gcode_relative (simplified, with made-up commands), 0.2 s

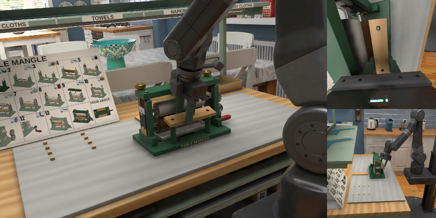R 452 50 887, 27 0 -96, -96 0 -27, 39. Base. Camera -240 480 1184, 84 -44 -32, -49 -87 -7

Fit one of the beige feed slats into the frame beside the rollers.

G91 G1 X0.3 Y0.2 Z-1.2 A0.0 B0.0 C0.0 S33.2
